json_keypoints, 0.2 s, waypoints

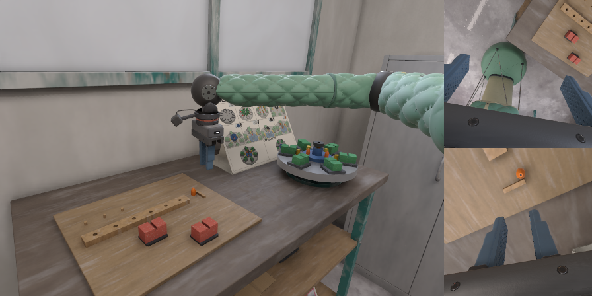R 614 -520 112, -1 0 -100, 85 -53 -1, 28. L 639 -24 531, 0 0 -100, 0 -100 0, 110. Camera 272 71 401, 42 -84 -33, -89 -46 4
{"right": {"points": [614.5, -520.5, 231.6, 593.4, -507.6, 111.8, 633.9, -532.9, 111.4]}, "left": {"points": [639.0, -24.1, 651.1, 638.8, -88.9, 531.0, 638.8, 41.1, 531.3]}}

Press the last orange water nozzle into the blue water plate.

{"right": {"points": [639.7, -494.0, 207.6, 618.6, -482.7, 87.6, 660.8, -505.3, 87.6]}, "left": {"points": [638.7, -24.1, 651.0, 638.6, -88.8, 530.9, 638.5, 41.2, 531.2]}}
